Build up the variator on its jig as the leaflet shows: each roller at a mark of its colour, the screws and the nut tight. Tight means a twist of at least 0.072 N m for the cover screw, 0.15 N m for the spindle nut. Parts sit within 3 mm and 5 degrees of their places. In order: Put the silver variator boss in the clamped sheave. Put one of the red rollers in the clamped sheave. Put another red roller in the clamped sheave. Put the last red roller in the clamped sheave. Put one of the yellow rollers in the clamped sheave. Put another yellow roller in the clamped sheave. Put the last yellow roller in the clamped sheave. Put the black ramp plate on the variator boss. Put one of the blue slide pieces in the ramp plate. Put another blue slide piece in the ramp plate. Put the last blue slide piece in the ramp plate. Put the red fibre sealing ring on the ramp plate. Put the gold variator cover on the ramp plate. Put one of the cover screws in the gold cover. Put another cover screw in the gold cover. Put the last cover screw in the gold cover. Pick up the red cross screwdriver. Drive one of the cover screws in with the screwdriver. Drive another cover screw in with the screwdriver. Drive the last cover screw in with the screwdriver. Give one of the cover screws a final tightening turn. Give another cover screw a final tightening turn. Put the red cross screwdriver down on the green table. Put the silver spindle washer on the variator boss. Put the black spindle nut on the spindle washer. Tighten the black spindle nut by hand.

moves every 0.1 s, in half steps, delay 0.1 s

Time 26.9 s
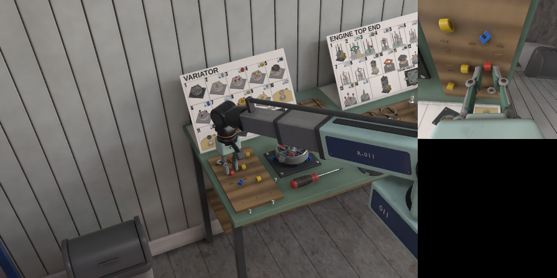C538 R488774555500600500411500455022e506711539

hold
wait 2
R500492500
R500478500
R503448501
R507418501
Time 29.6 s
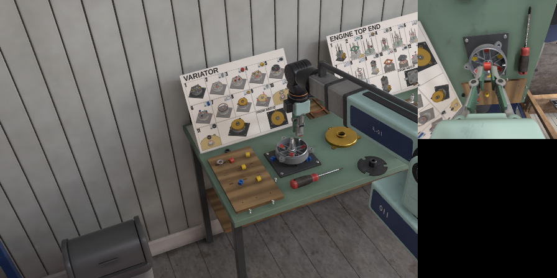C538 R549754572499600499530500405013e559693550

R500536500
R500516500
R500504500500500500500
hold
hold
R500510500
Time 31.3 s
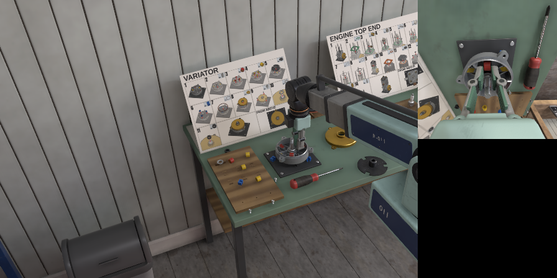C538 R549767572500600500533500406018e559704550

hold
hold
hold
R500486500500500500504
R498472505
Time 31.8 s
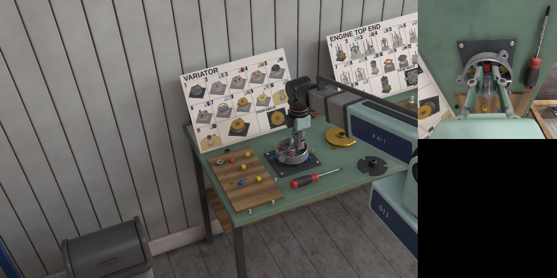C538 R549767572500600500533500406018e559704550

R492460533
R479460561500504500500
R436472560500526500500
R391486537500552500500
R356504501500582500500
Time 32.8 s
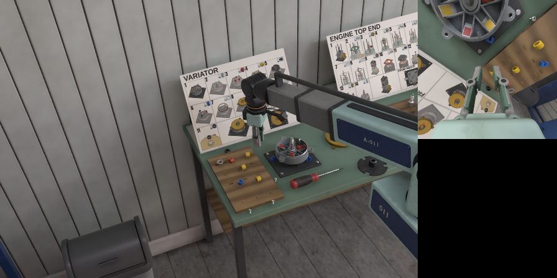C538 R512763575501600500455501411022e528701556

R380532463499556503500
R407528474
R444516485
hold
R492502497500500500500
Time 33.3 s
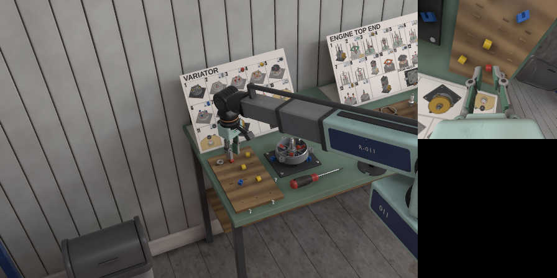C538 R491769569500600500429500429022e507706551

hold
hold
hold
R503512501500512500500
R503522501500522500500
R503528501500522500500
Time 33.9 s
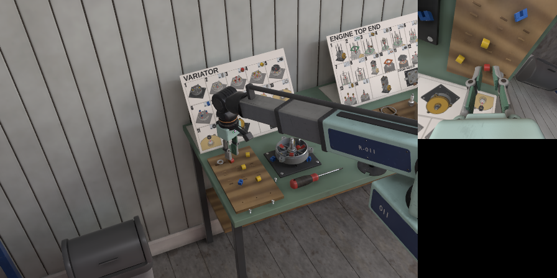C538 R490769568500600500428500430022e506707550

R500524500
R500518500
R500512500
hold
hold
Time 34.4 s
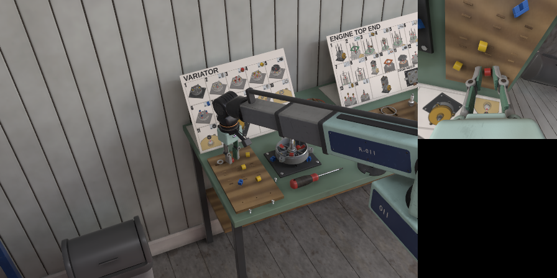C538 R490774569500600500422500437022e507711551

hold
R500500500500500500485
hold
hold
hold
hold
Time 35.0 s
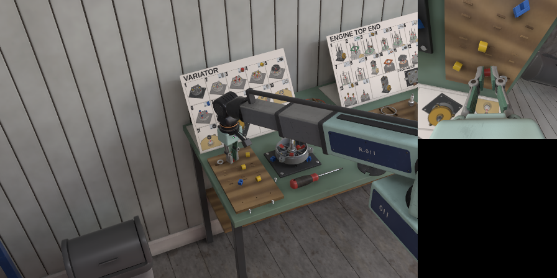C538 R490774569500600500422500437013e507711551

hold
R500492500
R504480500
R530464503500498500500
R563452505500494500500
R601444511500490500500
R626442512500486500500
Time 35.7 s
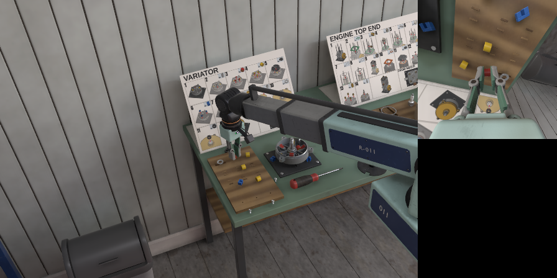C538 R494769569500600500423500437013e510707551

R643446515500484500500
R650456516500482500500
R650472516500482500500
R641488516500484500500
R610512511502488499500
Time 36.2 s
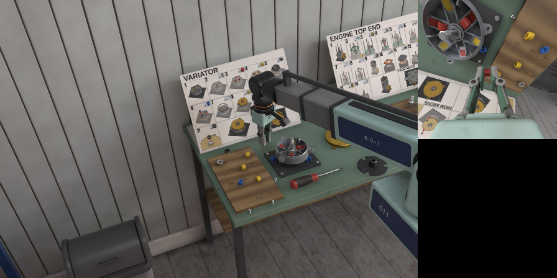C538 R523759572499600500431499428013e537698552

R575530508501492497500
R538530504
hold
hold
hold
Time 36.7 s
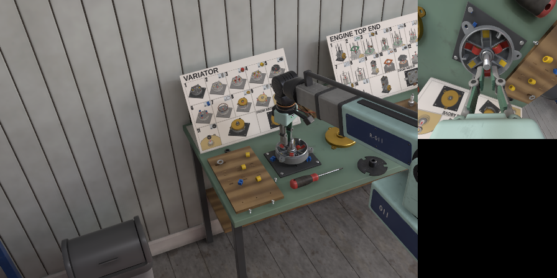C538 R539763574500600500435500424013e550701552

hold
R500510500
R499520498
R500524500
R500522500
hold
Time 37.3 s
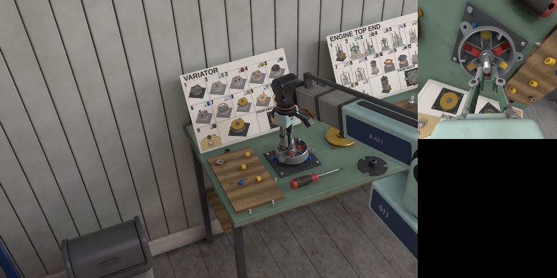C538 R539765574500600500435500424013e550703552

hold
R500502500
hold
hold
R500500500500500500514
R500500500500500500505
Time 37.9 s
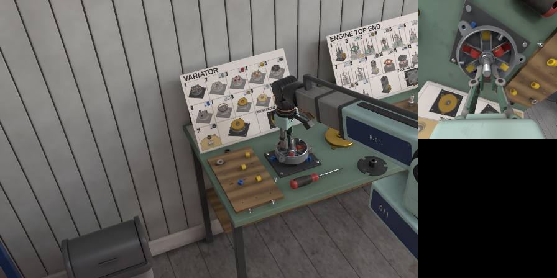C538 R539767574500600500435500424015e550704552

hold
hold
hold
hold
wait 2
R500486500500500500504
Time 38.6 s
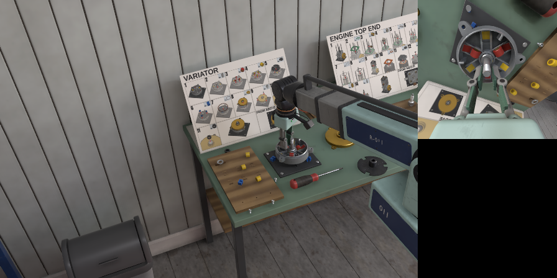C538 R539767574500600500435500424018e550704552

R496474500
R470466501500504500500
R441472498500510500500
R414484475500518500500
R407496445500526500500
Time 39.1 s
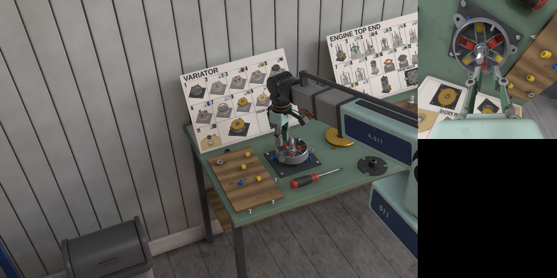C538 R533762574500600500432500426022e547700553

R412508414500530500500
R422518400501532502500
R433526395499530503500
R442530399499528503500
R453530416498520501500
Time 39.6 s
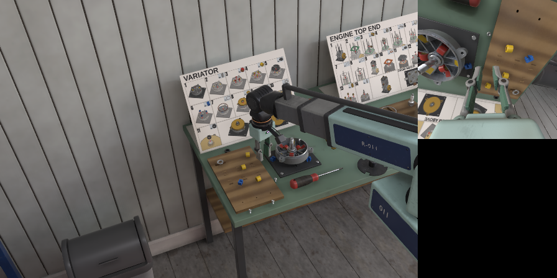C538 R516765556500600500418500442022e532702538

R463528438500514500500
R476518465
hold
hold
hold
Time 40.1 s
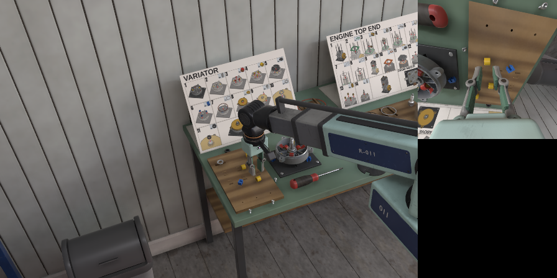C538 R510769545500600501414500449022e526706527

R502514499498504501500
R502528499498506501500
R502534499
R500526500500504500500
R500514500
hold
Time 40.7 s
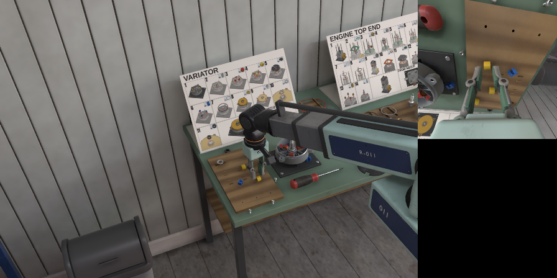C538 R510773545500600500412499452022e527710528

hold
hold
R500500500500500500485
hold
hold
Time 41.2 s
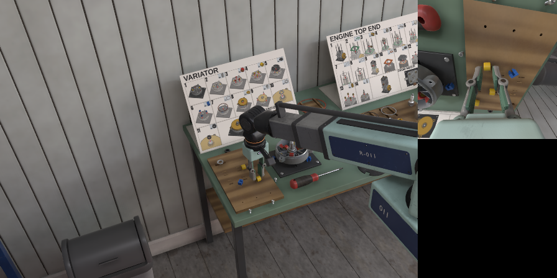C538 R510774545500600500412500452015e527710527

hold
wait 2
R500492500
R503480501
R521466507500496500500
R545454514500492500500
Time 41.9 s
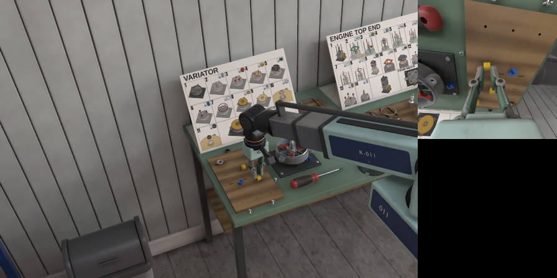C538 R511772545500600500412500452013e527709527

R575444521500484500500
R595438525500480500500
R610440529500474500500
R616444533502472499500
R619456540501470497500
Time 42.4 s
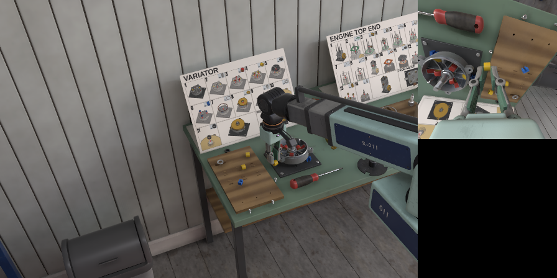C538 R528761550499600500419499441013e540699530

R615468549501470497500
R596496560499474498500
R570524566500478500500
R535540559502484499500
R508542545502488499500
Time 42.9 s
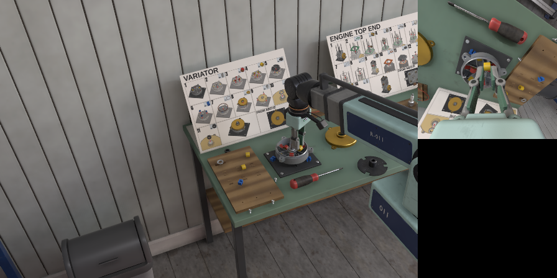C538 R548758562499600499432499426013e559695539

R497528526
hold
hold
hold
R499512498
R499522498
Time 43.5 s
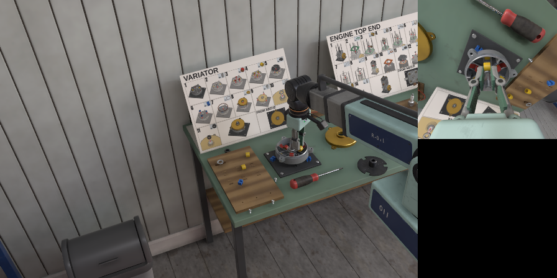C538 R548763566500600500435500424013e559700544

R499526498
R500522500
R500512500
hold
hold
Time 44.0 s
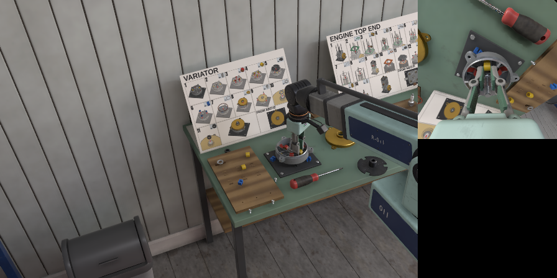C538 R548767566500600500435500424013e559704544

hold
R500500500500500500515
R500500500500500500505
hold
hold
hold
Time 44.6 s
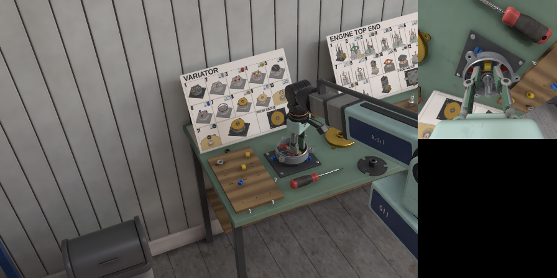C538 R548767566500600500435500424028e559704544

hold
hold
hold
hold
hold
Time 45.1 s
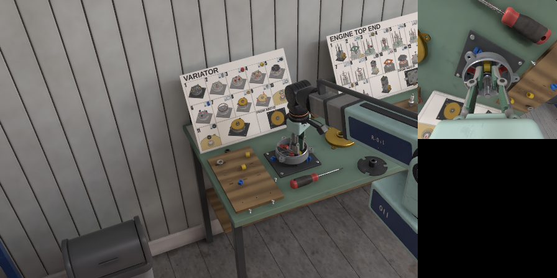C538 R548767566500600500435500424018e559704544

hold
R500486500500500500504
R497474495500502500500
R481466469500512500500
R457470443500526500500
R418482455500546500500
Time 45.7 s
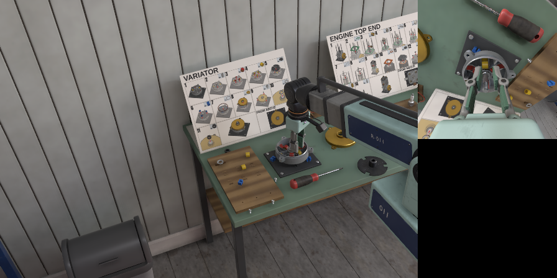C538 R547763564500600500433500426022e558701543

R385496492500562500500
R365510539498574501500
R362518569498578501500
R371526583498576501500
R381528585500568500500
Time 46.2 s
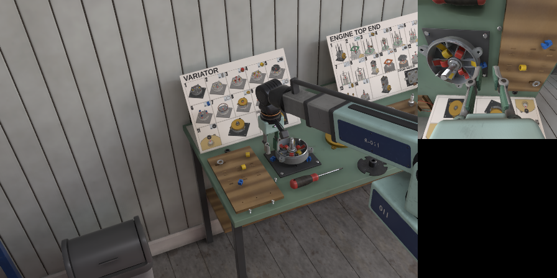C538 R522763566500600500406500465022e539701544

R399530571500552500500
R422528554500536500500
R453520532501520502500
hold
hold
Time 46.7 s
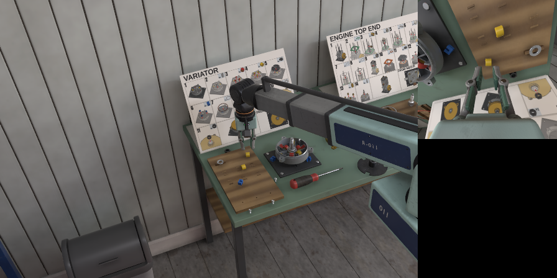C538 R504769578500600500400500496022e519706559

hold
R500514500
R500528500
R499534498
R499528498
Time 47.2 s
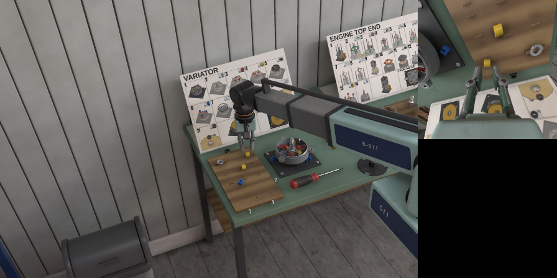C538 R504772578500600500400500496022e519710559

hold
R500506500
hold
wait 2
R500500500500500500485
hold
